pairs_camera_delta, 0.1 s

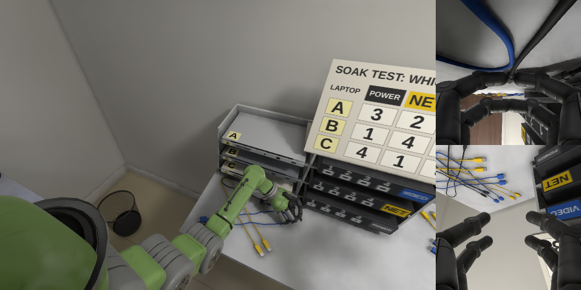R 584 196 407, 58 32 75, -53 -56 64, 45, tips 18 -30 146, 18 31 146, -18 31 146, -18 -31 147. L 317 283 748, 72 66 18, 39 -62 68, 6, tips 18 13 129, 18 -9 129, -18 -4 127, -18 7 128. Base. Head 25 41. Camera 1523, 0 -75 -66

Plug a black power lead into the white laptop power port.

R: position x=+0 y=+0 z=+0 rotation rx=-0.1 ry=+0.0 rz=+0.0 grip=-1 thumb thumb_x=+0 thumb_y=+0 thumb_z=+0 index index_x=+0 index_y=+0 index_z=+0 middle middle_x=+0 middle_y=+0 middle_z=+0 ring ring_x=+0 ring_y=+0 ring_z=+0 | L: position x=+0 y=+4 z=+1 rotation rx=-0.3 ry=-0.1 rz=+0.0 grip=-6 thumb thumb_x=+0 thumb_y=-12 thumb_z=-7 index index_x=+0 index_y=+19 index_z=-12 middle middle_x=+0 middle_y=+13 middle_z=-9 ring ring_x=+0 ring_y=-14 ring_z=-9 | base forward=+0 left=+0 turn_left=+0.0
